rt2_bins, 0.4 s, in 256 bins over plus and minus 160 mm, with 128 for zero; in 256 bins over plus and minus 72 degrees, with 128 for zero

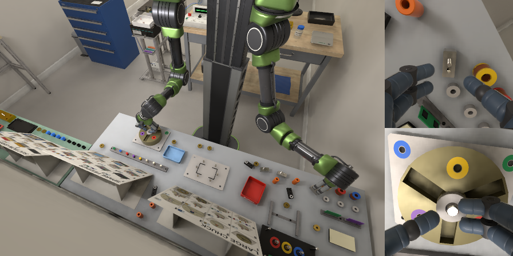R 414 -233 919, 1 -2 -100, -34 94 -3, 19, tips 0 -18 129, 12 18 130, -12 18 130. L 276 692 924, 0 0 -100, -85 53 0, 34, tips 0 26 146, 12 -25 146, -12 -25 146. Base. Camera 798 337 1808, -48 -32 -81, -50 86 -4

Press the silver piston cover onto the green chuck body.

0 128 128 128 128 128 128 229 128 129 128 128 127 128 128 129 128 128 128 128 128 128 128 185 128 128 128 128 128 128 128 128 128 128 128 128
